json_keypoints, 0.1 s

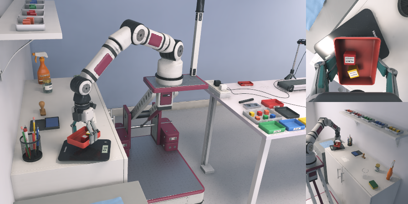R 591 -545 892, 0 0 -100, -71 -70 0, 94. Camera 1777 -644 1607, -86 30 -42, 31 95 5
{"arm": {"points": [591.6, -545.5, 1012.1, 632.2, -505.3, 892.1, 550.7, -585.2, 892.1]}}

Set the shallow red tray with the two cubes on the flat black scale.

{"arm": {"points": [611.6, -542.3, 1006.3, 648.8, -506.3, 886.4, 575.5, -578.4, 886.1]}}
